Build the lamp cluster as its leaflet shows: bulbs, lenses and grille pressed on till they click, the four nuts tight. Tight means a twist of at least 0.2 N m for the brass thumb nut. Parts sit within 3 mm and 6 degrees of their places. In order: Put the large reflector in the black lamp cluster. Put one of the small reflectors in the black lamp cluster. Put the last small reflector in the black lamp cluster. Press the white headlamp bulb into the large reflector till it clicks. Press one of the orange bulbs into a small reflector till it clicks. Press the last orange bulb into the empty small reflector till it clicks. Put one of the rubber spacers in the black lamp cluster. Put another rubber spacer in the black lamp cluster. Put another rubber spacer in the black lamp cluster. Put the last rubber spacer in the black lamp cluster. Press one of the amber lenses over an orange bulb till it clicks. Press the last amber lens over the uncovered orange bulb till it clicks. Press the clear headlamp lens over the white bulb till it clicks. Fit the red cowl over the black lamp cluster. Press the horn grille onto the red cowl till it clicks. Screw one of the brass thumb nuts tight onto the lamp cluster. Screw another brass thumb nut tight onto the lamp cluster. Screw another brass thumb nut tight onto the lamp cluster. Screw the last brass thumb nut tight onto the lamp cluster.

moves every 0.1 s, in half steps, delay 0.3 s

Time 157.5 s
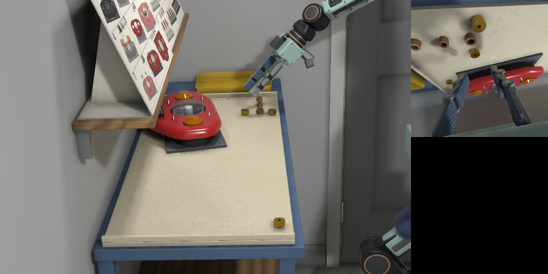C523 R529675746430571487519501402049e653589730

R500500500
hold
R498502501
R492514501
R487530498
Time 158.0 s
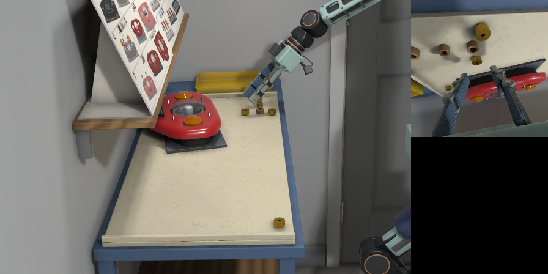C523 R528681746431571486521500402049e651592734

R484540497
R484538497
R487530498
R491520499
R497510499
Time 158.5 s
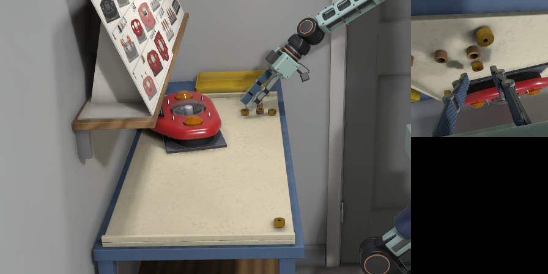C523 R525688746431571486521500402049e648595736

hold
hold
R500500500500500500464
hold
hold
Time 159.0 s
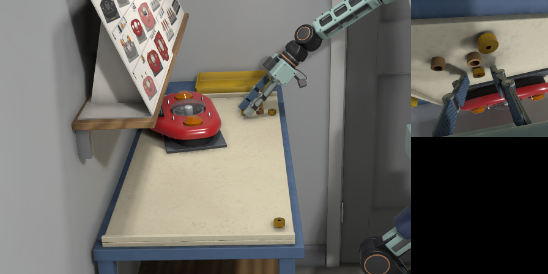C523 R524692746431571486521500402049e646598738

hold
hold
hold
R500498500
R504486501
